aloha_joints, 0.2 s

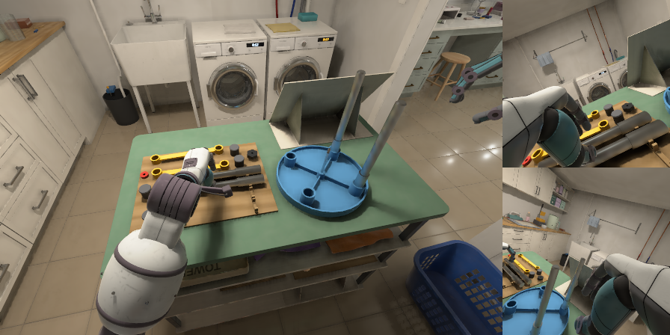R joints 68 75 -28 97 115 -61 -24, 698 -434 352, 11 38 -92, 75 57 33, 41, tips 21 27 153, 30 88 155, 6 89 154. L joints 26 13 -11 132 -9 -74 35, 654 178 103, 43 -8 -90, -88 -28 -39, 28, tips 21 -34 153, 29 -82 154, 6 -82 155. Torso joints 475. Base. Head 6 46. Camera 199 8 618, 69 7 -72, 10 -99 0
[0.455, 0.226, -0.198, 2.298, -0.154, -1.300, 0.613, 0.24, 0.021, -0.034, 0.153, 0.029, -0.082, 0.154, 0.006, -0.082, 0.155, 1.179, 1.305, -0.483, 1.688, 2.007, -1.066, -0.419, 0.34, 0.021, 0.027, 0.153, 0.030, 0.088, 0.155, 0.006, 0.089, 0.154, 0.475, 0.000, 0.000, 0.000, 0.101, 0.799]

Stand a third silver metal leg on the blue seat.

[0.430, 0.222, -0.202, 2.252, -0.172, -1.233, 0.625, 0.24, 0.021, -0.034, 0.153, 0.029, -0.082, 0.154, 0.006, -0.082, 0.155, 1.179, 1.305, -0.483, 1.688, 2.007, -1.066, -0.419, 0.34, 0.022, 0.027, 0.153, 0.030, 0.088, 0.154, 0.006, 0.088, 0.154, 0.475, 0.000, 0.000, 0.000, 0.100, 0.798]
